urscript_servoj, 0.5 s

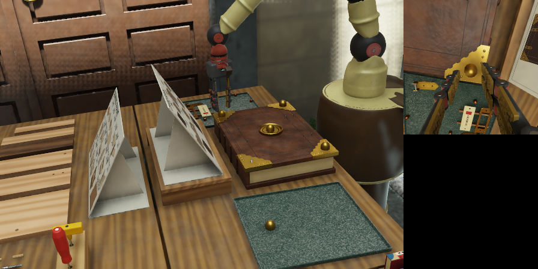R joints 23 13 31 90 0 45 67, 555 -220 999, 0 0 -100, 100 0 0, 42. Torso joints 259. Base. Camera 1263 1250 1720, -34 -82 -46, -91 42 -7
servoj([0.3990, 0.2320, 0.5411, 1.5699, 0.0013, 0.7913, 1.1745])
rq_move(173)
set_torso([0.259])
set_base([0.000, 0.000, 0.0000])

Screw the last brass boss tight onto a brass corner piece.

servoj([0.2705, 0.1873, 0.5216, 1.5876, 0.0011, 0.8358, 0.9955])
set_base([0.000, 0.000, 0.0002])
